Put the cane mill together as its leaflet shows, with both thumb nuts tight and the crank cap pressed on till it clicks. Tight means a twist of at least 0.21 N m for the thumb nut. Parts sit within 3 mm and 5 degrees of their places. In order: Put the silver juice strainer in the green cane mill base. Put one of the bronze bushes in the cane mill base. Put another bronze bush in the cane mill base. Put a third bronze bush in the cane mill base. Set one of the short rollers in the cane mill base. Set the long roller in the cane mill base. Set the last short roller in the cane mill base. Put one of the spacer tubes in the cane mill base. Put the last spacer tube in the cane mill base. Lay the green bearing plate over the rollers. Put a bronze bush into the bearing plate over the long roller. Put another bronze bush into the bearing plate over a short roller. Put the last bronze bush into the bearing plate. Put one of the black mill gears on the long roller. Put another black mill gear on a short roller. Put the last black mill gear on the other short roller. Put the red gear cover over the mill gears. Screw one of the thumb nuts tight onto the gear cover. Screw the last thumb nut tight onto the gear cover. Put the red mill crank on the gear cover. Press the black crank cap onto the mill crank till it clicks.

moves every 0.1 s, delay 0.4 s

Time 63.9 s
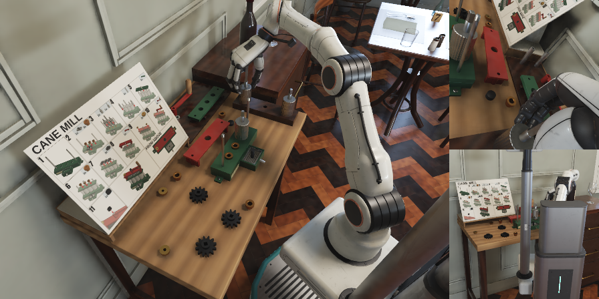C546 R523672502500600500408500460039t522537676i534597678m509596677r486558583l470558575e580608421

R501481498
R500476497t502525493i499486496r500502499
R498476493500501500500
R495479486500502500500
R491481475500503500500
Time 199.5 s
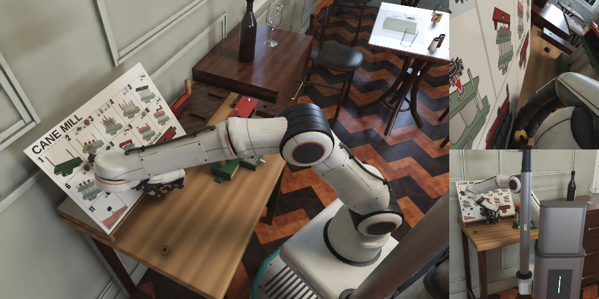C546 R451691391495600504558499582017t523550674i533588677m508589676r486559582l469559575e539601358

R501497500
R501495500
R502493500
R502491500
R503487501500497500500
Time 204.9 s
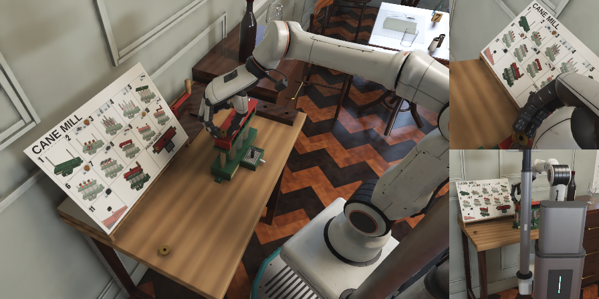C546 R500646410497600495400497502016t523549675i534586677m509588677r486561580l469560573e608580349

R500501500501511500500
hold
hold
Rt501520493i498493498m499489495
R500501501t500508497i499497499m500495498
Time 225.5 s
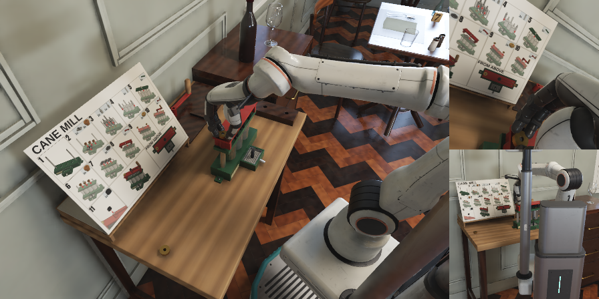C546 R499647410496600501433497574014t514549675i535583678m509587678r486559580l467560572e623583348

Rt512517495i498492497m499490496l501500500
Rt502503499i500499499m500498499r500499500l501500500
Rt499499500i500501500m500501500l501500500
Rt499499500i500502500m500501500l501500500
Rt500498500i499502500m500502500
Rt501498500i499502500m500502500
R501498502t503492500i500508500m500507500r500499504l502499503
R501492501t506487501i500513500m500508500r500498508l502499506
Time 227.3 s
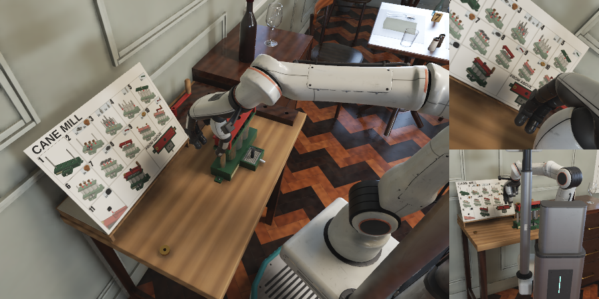C546 R488649394498600502416498554041t521535676i534598678m509597678r486557593l469557582e619582353

R475530452498476502500
R476529452498476501500
R476528454498477501500
R479526459498480502500
R483523468497484502500
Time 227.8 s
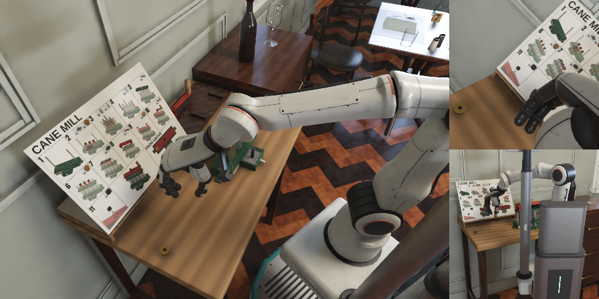C546 R475663370500600501401499516040t521536676i534598678m509597678r486557594l470556584e608580358

R490519481497491501500
R495514491498496501500
R500507497
hold
R501499501499500501500
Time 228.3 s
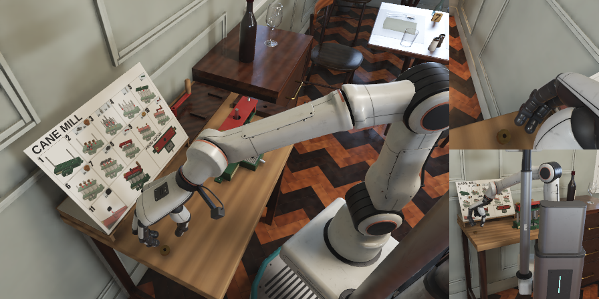C546 R461679345500600501404500473040t521536676i534598678m509597678r486557594l470555584e589580358

hold
hold
R501506500
R501514500
R501518500
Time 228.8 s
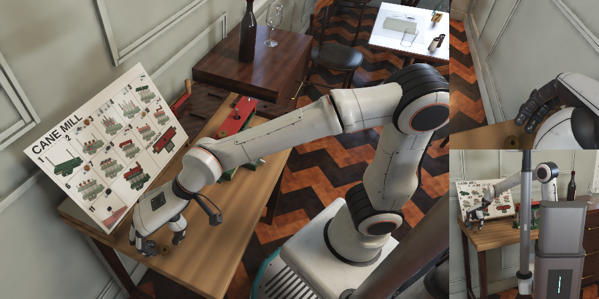C546 R460683342499600500405499469040t521536676i534598678m509597678r486557594l470555584e585580358

R501515500
R500508501500500501500
hold
hold
hold
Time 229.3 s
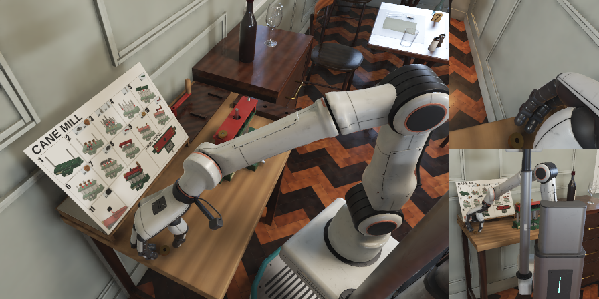C546 R460689342499600499405499469040t521536676i534598678m509597678r486557594l470555584e583581358

Rt500505500i500496500m500494499
Rt500510500i500490500m500489499
Rt500511500i500489500m500490500
R501501500t500505500i500496500m500496500
Rt500504500i500497500m500498500
Rt500502499i499499500
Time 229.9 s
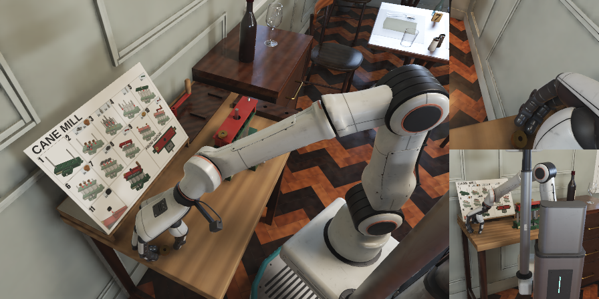C546 R460691342499600499405499469037t522536677i534595678m509594678r486557594l470555584e582581358

Rt501511497i499494499m500495498r500501497l500501498
Rt502522493i498490497m500490496r500500496l501500496
Rt502524492i498489496m499489495r500500496l501501496
Rr500500496l501501496
Rt502521493m499490496r500500496l501501496
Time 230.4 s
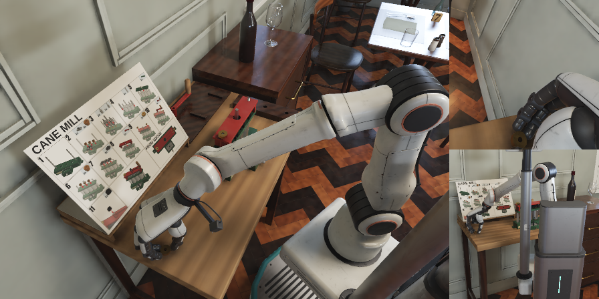C546 R460690342499600499405499469022t521544677i534587678m509586678r486557594l470555584e582581358

R501499501t502520494r500500496
Ri499489497r500501496l500501497
R501498500r500501496l500501497
R501496500
R501494500t501518495i498491497m500491497r499501496l500501497
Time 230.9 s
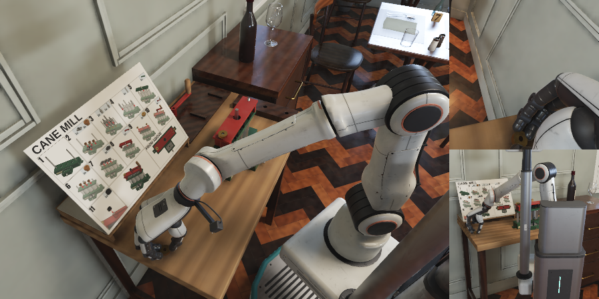C546 R460691342499600499405498469016t522547675i533586677m508584677r486557587l470557578e582581358

R501492501t501516495i498492497m500492497
R501489502t500514496m500493497r499502498
R504481507t500512497i499494498r500502498l500501499
R509473515500499500500t500511497m500494498
R516466528t500511497i499495498m500495498r500502499
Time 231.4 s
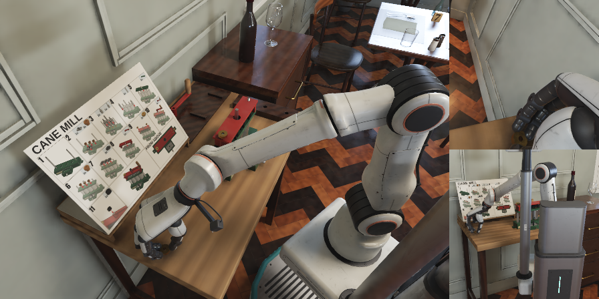C546 R460689342498600499405498469016t522547676i534585678m508584677r486558582l470558574e583581358

R522462540t500510497
R526461546500499500500i499496499
R527462548
R527463548500499498500t501511497i499495499
R527464549500499498500
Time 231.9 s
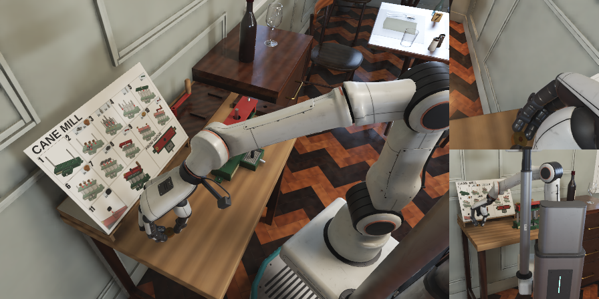C546 R465676351497600499405497468017t521546676i534585677m508585677r486560580l469560572e591580359

R527466550
R528466551501499498500
R528468551501498498500t500509497
R529470552
R529473553500499498500
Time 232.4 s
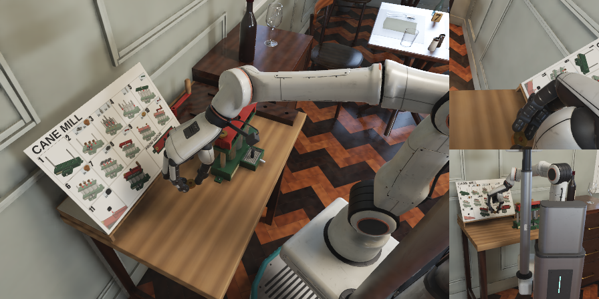C546 R479656377496600499406496467017t521547676i534585678m508585677r486561580l469560572e605580356

R530476556500499498500t501511497
R530481557500499498500t501513497i498494498m500494498
R530486557500499498500t501514496m500493497
R531491558
R531496559501498498500t501512497
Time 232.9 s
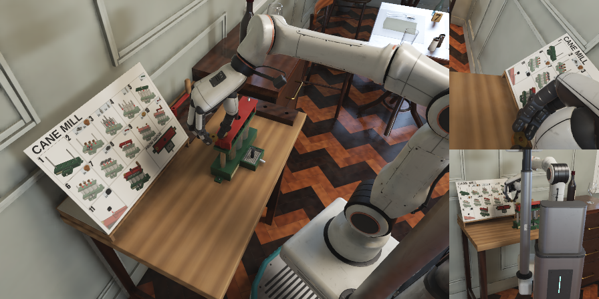C546 R495640404496600499407496465017t521546676i534585678m508585677r486561580l469560572e604580353

R531502559i499494498m500494498
R530507557500499498500
R526511549500499499500t501511497
R520514536i499495498
R513515521t500509498m500495498
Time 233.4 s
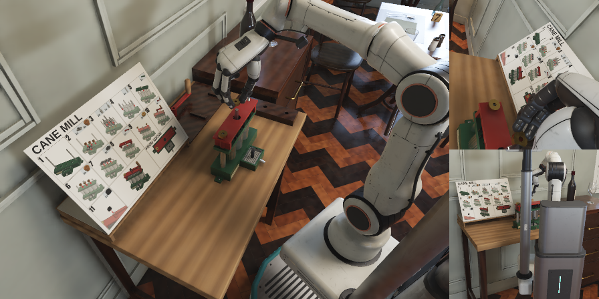C546 R511634435496600499408496462017t521547676i533585678m508585677r486561580l469560572e595580363

R506515510
R502510502
Ri499496499
hold
Rt500509497m500496498
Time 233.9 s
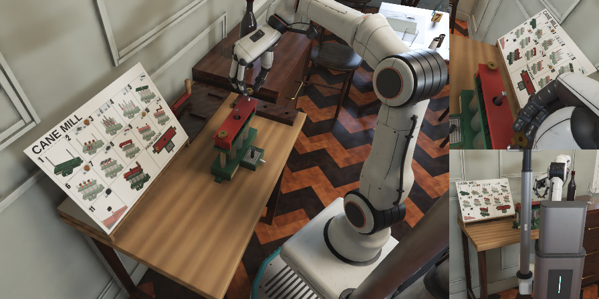C546 R522641454496600498408496461017t521546676i533585677m508585678r486561580l469560572e590582377

R500499500t500508498
R500502499t500507498i500496499
R499506498t500508498
R500508499t500510497m500495498
R500507499500502500500i499496499
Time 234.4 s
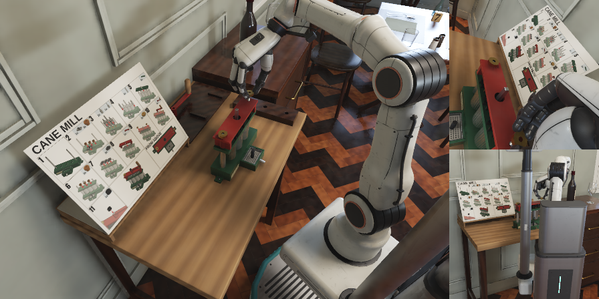C546 R522643455497600499408497461017t521546676i533585677m508585677r486561580l469560572e590582378

R501504499500512500500t500509498
R500500499501523500500
R500500499501528500500t500510497
R500500499501529501500
R500500500501529501500m500496499
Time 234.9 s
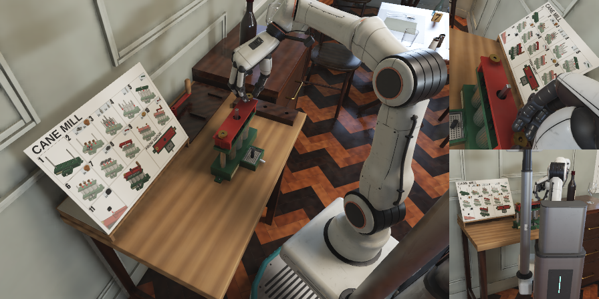C546 R521646454497600499407497464017t521546676i534585677m508584677r486561580l469560572e590582378

R500500500501529500500
R500500500502528500500t501511497m500496498
R500500500502526501500i499496498
R500500500502517501500
Rt502512497
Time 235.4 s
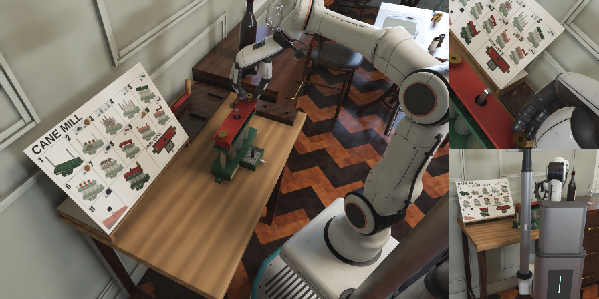C546 R521646454497600499401497516017t521546676i534584677m508584677r486561580l469560572e597579362

Rt502515496i499495499m500495498
Rt502517495i498493498m500493497
Rt502513496i499495498m500495498
R500499501t500504499i500498499m500498499
Rt500499500i500501500m500501500
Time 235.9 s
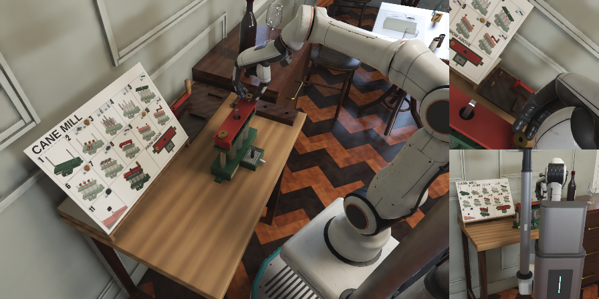C546 R521646454497600502411496546017t521546676i534584677m508584677r486561580l469560572e602580351

R500499500t500499500i500502500m500502500
R499500501499500499500t500498500i500503500m500503500
R495503503496500493500t500498500i500503500m500503500
R490507505493500486500t500495500i500506500m500507500r500499502l500499502
R487510507492500482500t500489500i500512501m500513501r500500505l500500504
R486511507491499482500t501484499i500517501m500517501r500498507l501498506
R487513506491500483500t501482499i500519501m500519503r500499508l501499506
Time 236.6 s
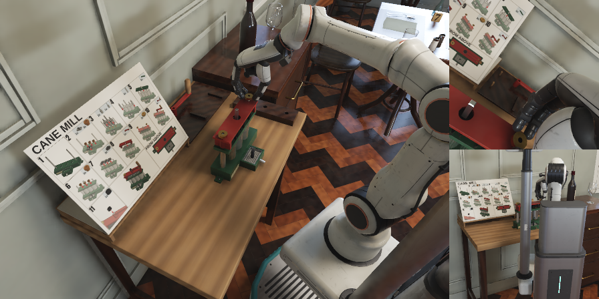C546 R521646455499600501411498546023t521543676i534587677m508586677r486561580l469560572e602580352

R489509504493500486500t501486499i500512501m500512501
R490504498496499491500t501491499i500506500r500500503l500499502
R490501493t501497500r500500503l500500502
R487499494t501501500l500500502
R486499499t501505501r500499502l500500502
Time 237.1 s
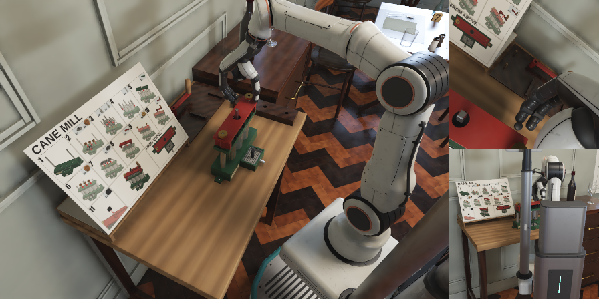C546 R516651457528595486416532544066t521519676i534607678m508606678r486559588l469558579e589581371

R487499505t500507500r500499502
R491499510t499511500l501499501
R496500515t497513500r500499502l501499501
R501500517t494512500r500499501
R508500517t490509500l501499501
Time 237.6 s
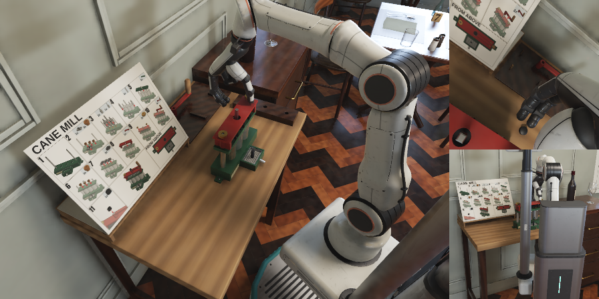C546 R510652455534593484417537542078t523511676i534610678m509610678r486559592l469558582e583583377

R514501515t487507500
R519502509t484500500l500499501
R519500501500499501500t490494500
R518501495t492490501
R513500489t499490501
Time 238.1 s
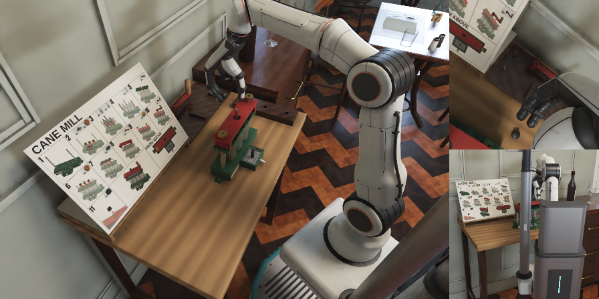C546 R508651462534593483418538543059t527530676i534610678m509610678r486557594l470556584e579585382

R507499486t503492501
R502499485t505494501
R495499485t507495501
R490498487t509499500
R486499492t509503500
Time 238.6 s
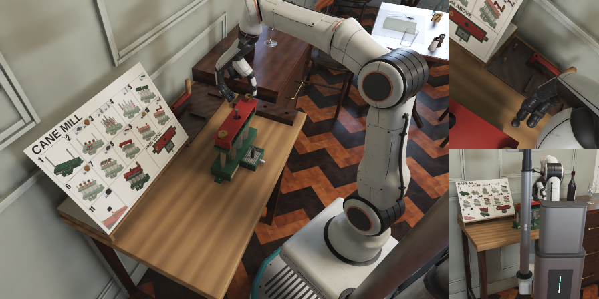C546 R515652461533593484417537542064t513525676i534610678m509610678r486557594l469555584e583583379

R485499499t508507500
R486500506t504509500
R489499511t501511500
R495499514t497511499
R501499516t495508499
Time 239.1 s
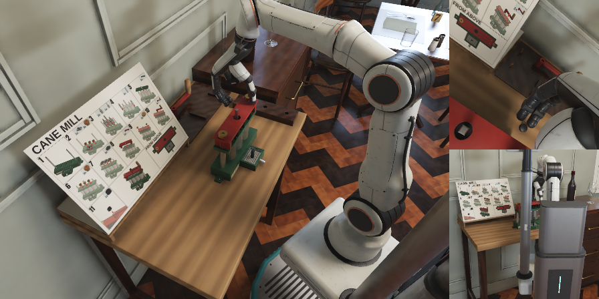C546 R512651455533593484417537542075t520514677i534610678m509610678r486557594l469555584e584582376

R507500517t491506499
R513501515t488503500
R517501508t489497500
R518500501t491493501l501500500
R518501494t493488501
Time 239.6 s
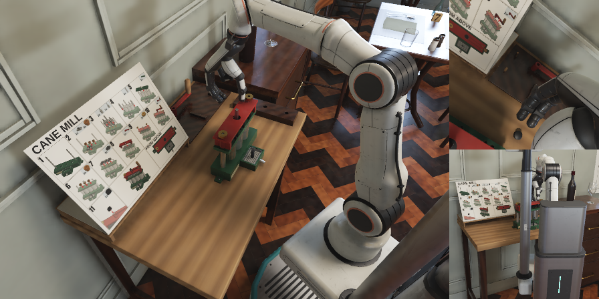C546 R507651460533593483418537543062t532527676i534610678m509610678r486557594l469555584e580584381

R514500489t497487501
R507499486t502488501
R501499484t505491501
R495500485t507496501
R490499489t507500500
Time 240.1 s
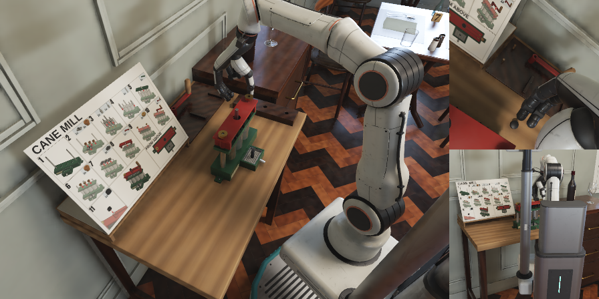C546 R515651462533593483417537542060t514528676i534610678m509610678r486557594l470555585e582584380

R487499494t506504500
R486499499t504506500
R486500505t503509500
R489499510t500511500
R495500508t498511499
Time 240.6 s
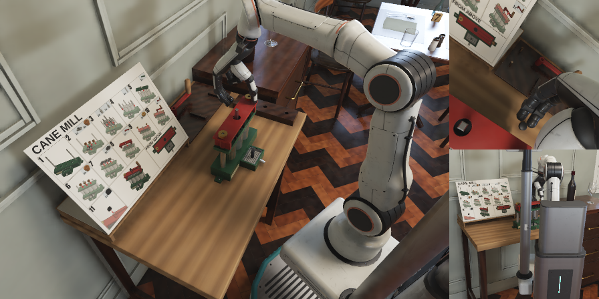C546 R513651455533593484417537542075t520513677i534610678m509610678r486557594l470555584e585582376

Rt495509499
Rt493507499
Rt492506499
Rt491505499
R502500503
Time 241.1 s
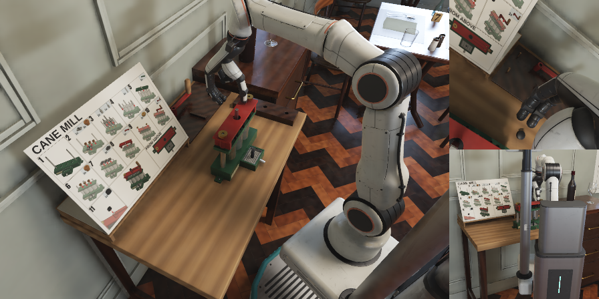C546 R507651457533593483418537543068t527521677i534610678m509610678r486557594l470555584e581584379

Rt491503500
R503500507t490501500
R504500513
R507501516t490497500
R512501514t492494500
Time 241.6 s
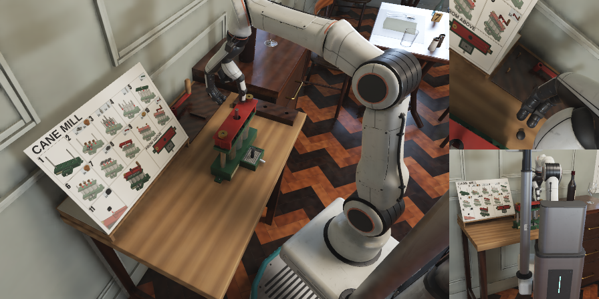C546 R507651457533593483418537543063t525526676i534610678m509610678r486557594l470555584e581584379

R515500509t495492500
R519500503t496490500
R518500497t500490501
R514499490t504492501
R508499487t505496501
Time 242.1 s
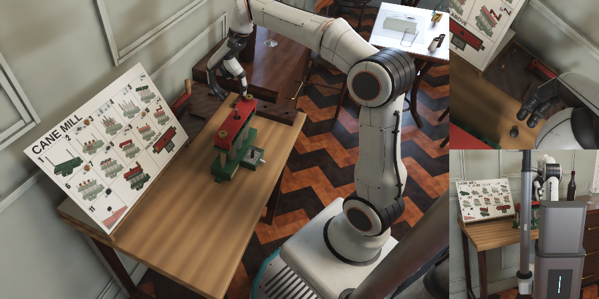C546 R509651463533593483418537543058t517531676i534610678m509610678r486557594l470555585e580585382

R502499485t506498500
R495499485t506500500
R490498488t507503500
R486499493t507505500
R484499499t505508500
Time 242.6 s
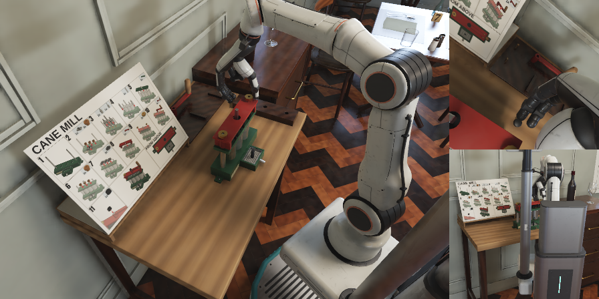C546 R516652459533593484417537542070t516518677i534610678m509610678r486557594l470555585e584583378

R486500506t502509500
R489499512t499510500
R495499515t497509500
R502500517t494507499
R509500516t492503499
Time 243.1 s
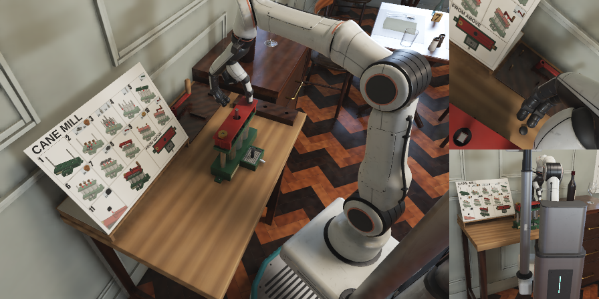C546 R509651455533593483417537542072t526517677i534610678m509610678r486557594l470555585e583582377

R514500513t490499500
R517500506t492495500
R519500499t492491501
R518501493t494486501
R512501487t499486501
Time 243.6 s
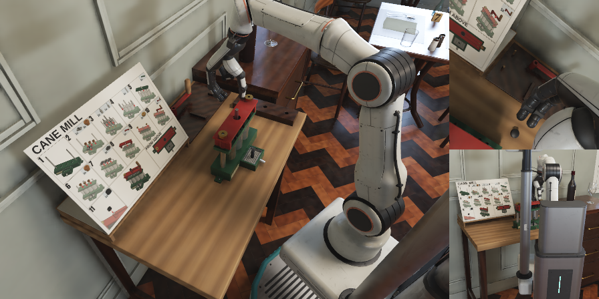C546 R508651462533593483418537543057t525531676i534610678m509610678r486557594l470555585e580585382

R505500484t503488501
R498499483t505492501
R492499486t507496501
R487499491t506501501
R485499497t505504500
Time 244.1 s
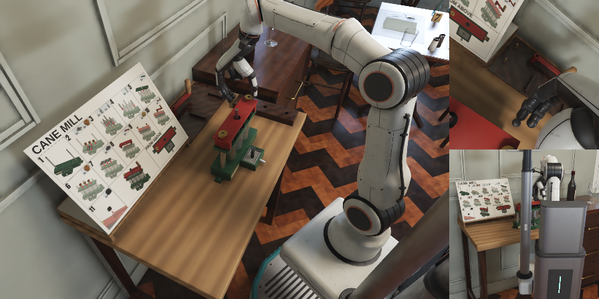C546 R516652460533593484417537542066t514522676i534610678m509610678r486557594l470555585e584583379

R484499503t504507500
R488500510t501509500
R493499515t499510500
R500500517t496510499
R507500518t492508499
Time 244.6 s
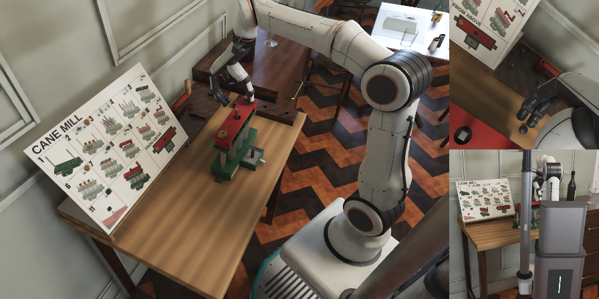C546 R510651455533593483417537542075t523514677i534610678m509610678r486557594l470555585e584582376

R514500516t489506499
R519502511t486501500
R520501502t490495500
R521501496t489489501
R519503490t488482502
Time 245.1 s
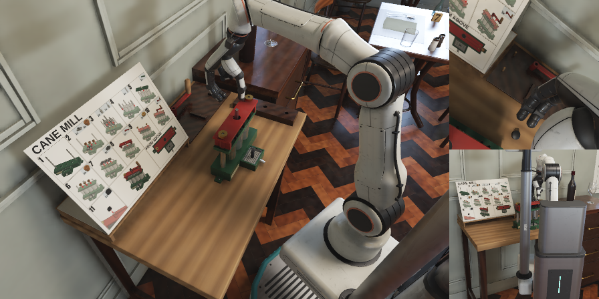C546 R507651462533593483418537543060t528529676i534610678m509610678r486557594l470555584e579585382

R514503485t491473503
R508504483t493464504
R502505482t497456505
R496504484t504449505
R492504487t510447505
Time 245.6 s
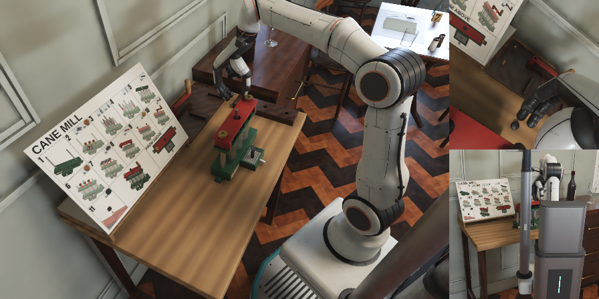C546 R514650461533593484418537543039t518550671i534610678m509610678r486557594l469555585e583583379

R491503493t516446504
R491501498t522450503
R495499504t528452502
R500498508t532457500
R503497507t532462499
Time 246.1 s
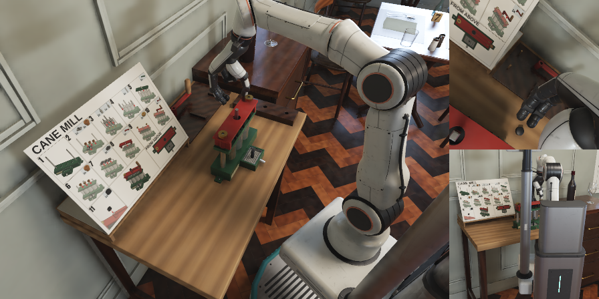C546 R509651458534593485416537540050t500539671i534610678m509610678r486557594l469555585e583583377

Rt522466498
Rt518470498
Rt518474498
Rt517478498
Rt517482498
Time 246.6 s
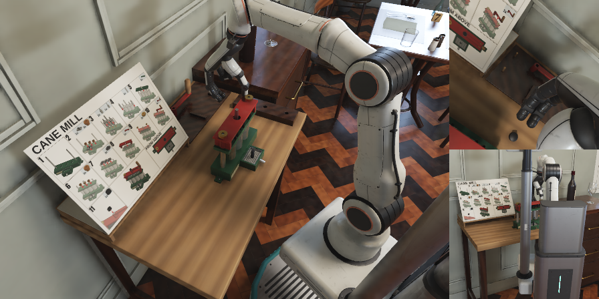C546 R506652463533593485416536539070t515519676i534610678m509610678r486557594l469555585e579585383

Rt517486498
R504496497500504500500t511486501i500495500m500494500
R508494503501504503500t507495502i500490500m500489500
R516491505503500507500t505501502i500488500m500487499
R528487502506493512500t502505501i500489500m500488499
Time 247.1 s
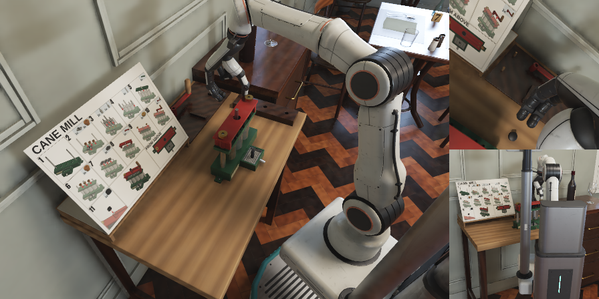C546 R507652463533593485416536540068t515521675i534610678m509610678r486557594l470555585e579585383

R534487495507487516500t500507501i500496500m500495500
R532488486506483518500t500511500i500496500m500497500
R524492479504482516500t500511500i500497500
R515497475502484513500t500501500i500498500m500498500
R508501479500488508500t501508498i499494499m500494498r500501497l500501498
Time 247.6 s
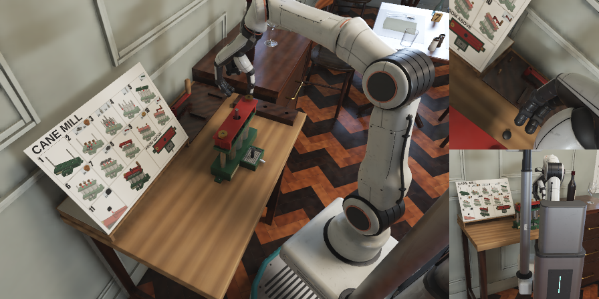C546 R514648464521598492409522535049t521525676i534597678m508595677r486557594l470555585e586582377

R503503489499494503500t500502500i500499500m501500500r499500500l500501500
R501503497t500504500r500500501l500500501
Rm500503501
Rt500506499i499497499m500497499r500500499l501500499
Rt500500501i500501500m500500501r500500499l501500500
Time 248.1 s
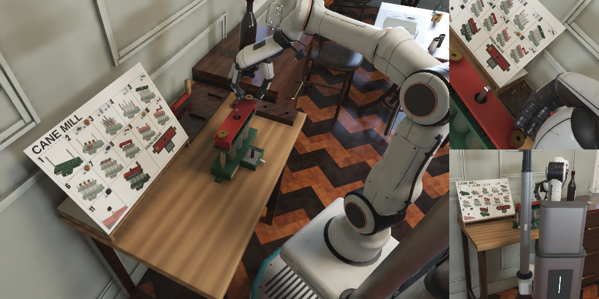C546 R522646454497600502400497509032t522537676i533591677m508591677r486557592l470556583e597579362

Rt500504500i500498500m500498500l500500499
Rt500504499i500498500m500498500r500501497l500500498
Rt500503500i500497500m500496500r500500501l501500500
R500500500t500503500i500497500m500496500l501500501
Ri500497501m500496501
Rt500503500i500497500m500495500
